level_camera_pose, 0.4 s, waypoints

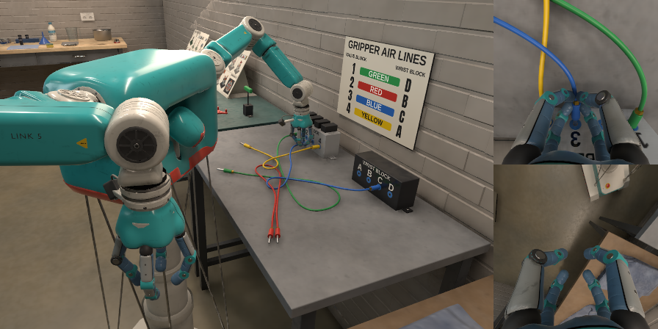R -123 366 392, -1 100 0, 100 1 4, 37, tips 0 -25 124, 25 0 123, 0 25 123, -25 0 123. L 221 571 1368, 7 100 3, -93 5 37, 10, tips 0 10 122, 10 0 122, 0 -14 123, -16 0 123. Base. Camera 614, 0 44 90, 100 0 0
R469591348499600500600501504037t500500500i500500500m500500500r500500500 L555643592507600503407505537010t500500500i500500500m500500500r500500500 B500500500

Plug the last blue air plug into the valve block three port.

L559642594507600503407506537000t500483488i475500481m500529479r530500480
